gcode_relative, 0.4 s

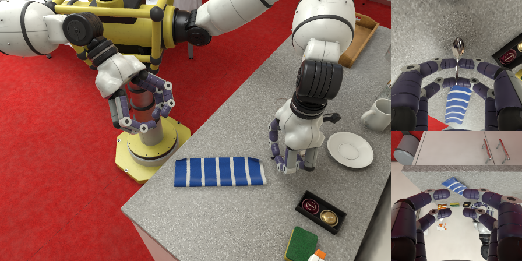R 586 295 150, 33 58 -74, -87 49 0, 31, tips 29 -28 211, 29 28 210, -29 29 211, -29 -28 211. L 594 714 43, 0 0 -100, 97 26 0, 2, tips 30 15 210, 29 -12 210, -29 -13 210, -29 13 210. Camera 1116 509 826, -60 -10 -79, -14 99 -2

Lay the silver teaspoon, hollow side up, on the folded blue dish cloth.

T1 G91 G1 X0.0 Y-0.1 Z0.0 A0.0 B0.0 C0.0 S30.5
T2 G91 G1 X20.6 Y-69.5 Z4.5 A0.1 B0.0 C-2.6 S0.0
